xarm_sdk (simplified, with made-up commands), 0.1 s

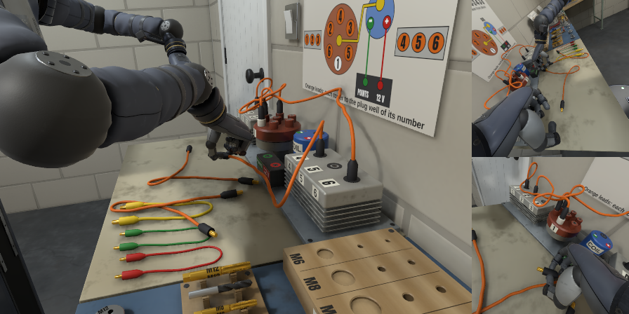R 474 -59 51, -14 23 -96, 92 38 -5, 3, tips 17 34 107, 18 58 108, 7 45 62, -10 43 56, -22 42 51. L 392 243 142, -17 -6 -98, -35 94 0, 15, tips 17 -26 107, 17 -68 108, 7 -43 74, -10 -40 66, -22 -39 60. Base. Camera 372 -721 321, 18 91 -37, 98 -21 -6
right.set_servo_cartesian([474.1, -59.1, 50.5, -177.3, -15.3, 111.9])
right.set_gripper_position(24)
right.move_thumb(17.0, 33.9, 106.6)
right.move_index(18.4, 58.2, 108.5)
right.move_middle(6.6, 45.1, 62.2)
right.move_ring(-10.4, 43.0, 55.8)
right.move_little(-22.1, 42.1, 51.1)
left.set_servo_cartesian([392.5, 242.8, 141.7, 179.8, -10.2, -159.6])
left.set_gripper_position(128)
left.move_thumb(16.9, -26.2, 106.5)
left.move_index(17.0, -68.2, 108.2)
left.move_middle(6.6, -43.1, 74.1)
left.move_ring(-10.2, -40.1, 66.5)
left.move_little(-21.6, -38.9, 59.8)
base.move(0.0, 0.0, 0.0)

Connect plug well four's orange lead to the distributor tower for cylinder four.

right.set_servo_cartesian([479.3, -60.2, 85.9, -178.5, -7.0, 117.2])
right.set_gripper_position(0)
right.move_thumb(21.0, 57.2, 91.2)
right.move_index(23.4, 35.8, 92.0)
right.move_middle(6.7, 45.1, 62.2)
right.move_ring(-10.6, 43.3, 55.6)
right.move_little(-21.7, 42.1, 51.2)
left.set_servo_cartesian([392.5, 243.1, 141.6, 179.8, -10.2, -159.6])
left.set_gripper_position(130)
left.move_thumb(16.6, -26.0, 106.6)
left.move_index(17.0, -68.4, 107.7)
left.move_middle(6.6, -43.2, 73.4)
left.move_ring(-10.3, -40.1, 66.4)
left.move_little(-21.3, -38.8, 59.9)
